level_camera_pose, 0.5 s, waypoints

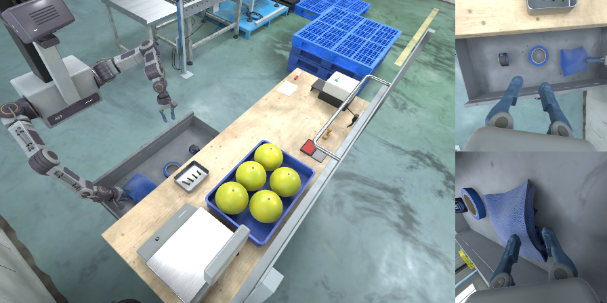R -453 1277 669, 42 80 43, -41 59 -69, 36. L -235 972 966, 18 94 -30, -86 0 -51, 27. Base. Camera 2069, 6 79 62, 100 -7 0
R387819417542580543459559431036 L441743491518594470414500449027 B500500500

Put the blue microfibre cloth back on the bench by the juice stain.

R388816419542580543459559431036 L441743492
